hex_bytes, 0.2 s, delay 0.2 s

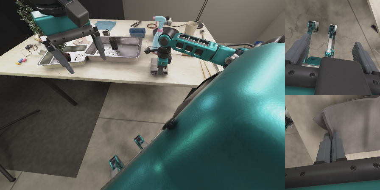R 110 416 461, 1 100 6, 10 -6 99, 6. L -174 186 256, 0 100 0, 77 0 64, 94. Camera 442, 0 83 56, 100 0 0

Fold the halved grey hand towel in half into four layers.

7FC91775B80C7E9804F46800800800800800800000
